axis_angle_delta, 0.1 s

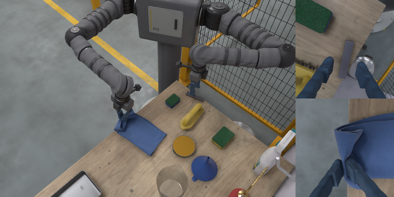R 569 -74 55, 4 -12 -99, 30 95 -10, 4. L 317 222 71, -1 0 -100, -98 17 1, 43. Camera 1100 289 1086, -53 -22 -82, -33 94 -5

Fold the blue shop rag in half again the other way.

right position: 0.1 0.1 0.2; rotation: 0.26 -0.97 0.00 0.5; gripper: 0.0
left position: 0.0 0.0 0.0
